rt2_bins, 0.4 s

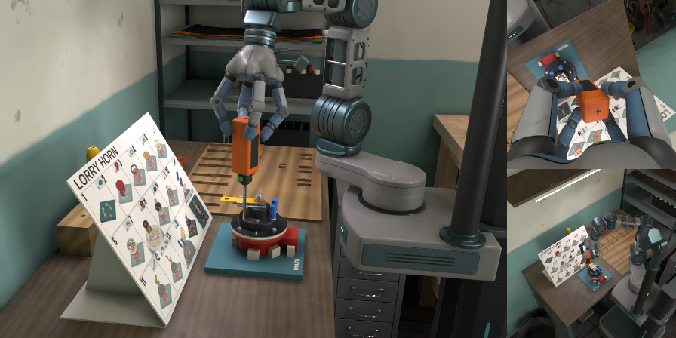R 383 199 291, 9 30 -95, 94 29 18, 49, tips 0 -34 156, 34 0 157, 0 34 157, -35 0 157. Base. Camera 260 1147 582, 11 -93 -36, -99 -12 2

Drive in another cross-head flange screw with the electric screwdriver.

0 91 125 128 128 128 116 201 128 128 128 128 128 128 128 128 128 128 128 128 128 128 128
